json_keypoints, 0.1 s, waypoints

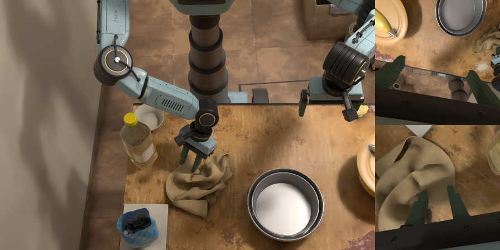R 491 -45 41, 43 -29 -86, -57 -82 0, 35. L 489 319 390, 0 0 -100, 0 -100 0, 110. Camera 1078 71 1468, -45 -8 -89, -4 100 -7
{"right": {"points": [439.5, -9.6, 143.6, 506.5, -21.9, 41.1, 475.3, -67.1, 40.8]}, "left": {"points": [489.4, 318.6, 509.8, 489.4, 253.6, 389.8, 489.4, 383.6, 389.8]}}

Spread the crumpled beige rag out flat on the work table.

{"right": {"points": [440.4, -9.4, 131.0, 506.5, -21.5, 27.8, 475.4, -66.7, 27.8]}, "left": {"points": [489.5, 318.8, 510.1, 489.5, 253.8, 390.1, 489.5, 383.8, 390.1]}}
